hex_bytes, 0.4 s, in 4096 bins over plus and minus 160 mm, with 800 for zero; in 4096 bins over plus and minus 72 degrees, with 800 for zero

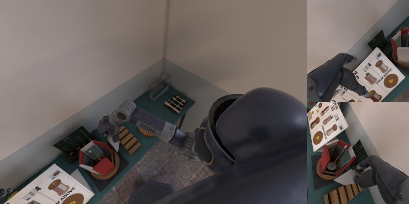R -223 631 274, -1 100 1, -100 -1 3, 5, tips 15 35 125, 24 55 126, 6 56 125, -10 43 56, -22 42 51. L -470 542 -22, 0 100 0, 57 0 -82, 96, tips 15 12 123, 21 -106 124, 4 -106 125, -13 -107 122, -28 -104 102. Base. Camera 886, 0 79 61, 100 0 0

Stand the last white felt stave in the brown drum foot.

ABD7D3834806805663FFF800800800800800800800800800800800800800800800800800800800800800000800800800800800800800800800800800800800800800800800800
